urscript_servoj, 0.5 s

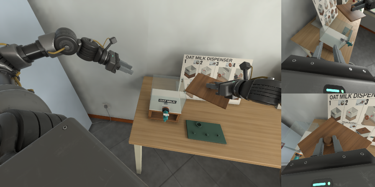R joints 58 3 -26 81 -73 -40 -116, 675 47 270, 49 68 -55, 81 -58 0, 29. L joints 124 91 -117 120 -42 12 -95, 495 410 304, 61 -54 -58, -67 -74 0, 34. Torso joints 795. Base. Camera 115 50 654, 56 43 -71, 61 -79 0
servoj([1.0166, 0.0543, -0.4620, 1.4211, -1.2654, -0.6933, -2.0240]) # right
rq_move(188) # right
servoj([2.1671, 1.5883, -2.0402, 2.1006, -0.7299, 0.2094, -1.6549]) # left
rq_move(176) # left
set_torso([0.795])
set_base([0.000, 0.000, 0.0000])

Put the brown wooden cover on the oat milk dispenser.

servoj([1.1337, -0.1288, -0.5824, 1.1124, -1.2476, -0.4351, -2.2829]) # right
rq_move(254) # right
servoj([2.1666, 1.5899, -2.0406, 2.1012, -0.7294, 0.2095, -1.6562]) # left
set_base([0.000, 0.000, 0.0001])
